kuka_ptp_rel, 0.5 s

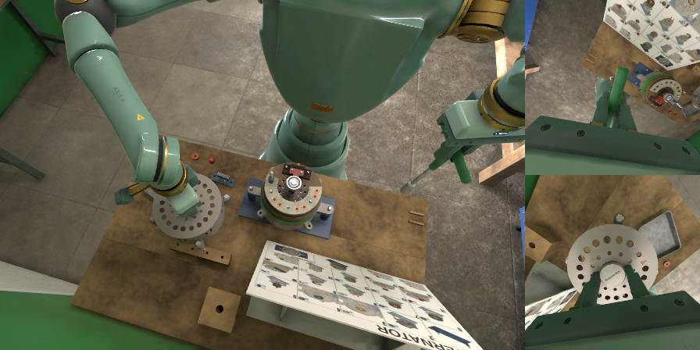R joints 105 44 -108 95 -113 92 -121, 514 -241 947, 0 0 -100, -59 -81 1, 45. L joints 147 52 -118 126 153 -102 117, 359 219 1131, 0 0 -100, 34 -94 0, 14. Torso joints 319. Base. Camera 675 -20 1574, -40 -11 -91, -28 96 0

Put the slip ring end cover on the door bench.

R: PTP_REL {A1 -0.23, A2 2.82, A3 -1.17, A4 -11.93, A5 2.19, A6 -0.41, A7 -11.17}
R: GRIP(34.4)
L: GRIP(0.0)
